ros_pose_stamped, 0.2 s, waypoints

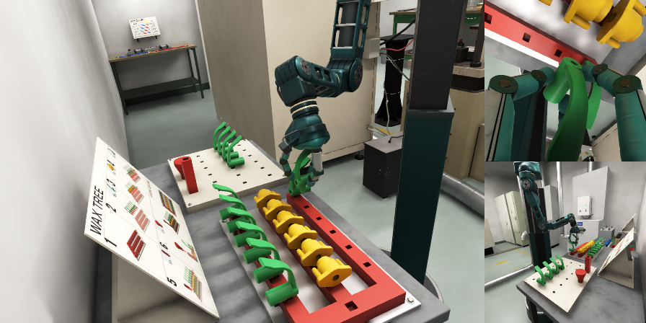R 141 370 972, 8 -5 -100, 71 -70 9, 36, tips 0 -23 154, 24 14 155, -24 14 155. Base. Camera -58 1035 1369, 43 -78 -44, -90 -43 -13
pose: {position: {x: 0.1412, y: 0.3700, z: 0.9719}, orientation: {x: 0.921, y: 0.386, z: 0.030, w: 0.038}}
gripper: {position: 0.0357}
thumb: {thumb_x: 0.0000, thumb_y: -0.0231, thumb_z: 0.1538}
index: {index_x: 0.0239, index_y: 0.0138, index_z: 0.1550}
middle: {middle_x: -0.0241, middle_y: 0.0139, middle_z: 0.1550}
base: {forward: 0.0000, left: 0.0000, turn_left: 0.000}

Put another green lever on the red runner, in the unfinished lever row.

pose: {position: {x: 0.1346, y: 0.3672, z: 0.9360}, orientation: {x: 0.919, y: 0.392, z: 0.031, w: 0.032}}
gripper: {position: 0.0217}
thumb: {thumb_x: 0.0000, thumb_y: -0.0067, thumb_z: 0.1471}
index: {index_x: 0.0173, index_y: 0.0100, index_z: 0.1530}
middle: {middle_x: -0.0174, middle_y: 0.0101, middle_z: 0.1530}
base: {forward: -0.0002, left: 0.0000, turn_left: 0.000}
